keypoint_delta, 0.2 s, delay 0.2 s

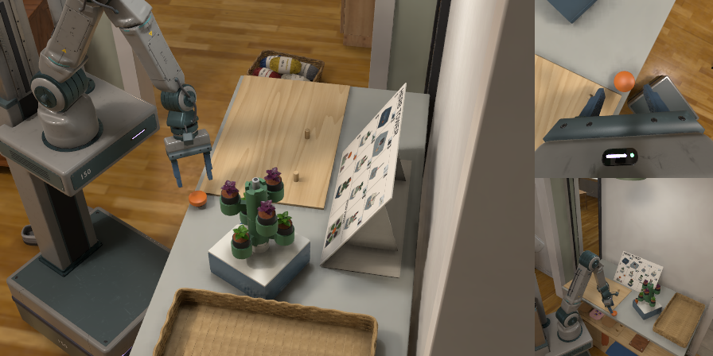R -230 1323 1392, 10 94 -31, -95 0 -32, 70. Camera 1399, -2 69 72, 100 3 0

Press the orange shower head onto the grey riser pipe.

R501533488501500504501501504
